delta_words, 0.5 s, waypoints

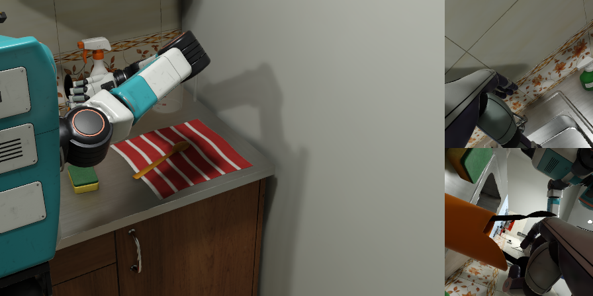R -395 914 1631, -94 27 19, -23 -12 -97, 14, tips 17 24 105, 17 72 106, 7 34 80, -8 29 72, -18 30 65. L -615 777 1556, 0 100 0, 53 0 -85, 93, tips 15 10 122, 21 -103 119, 4 -105 123, -13 -106 119, -28 -102 98. Camera 1086, 2 54 84, 100 -3 0

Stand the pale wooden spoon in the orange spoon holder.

R right 41 up 24 away 19 tipaway 0 open 1t499500499i500500500m499502506r499502506l500502504 L down 1 away 1 tipaway 0
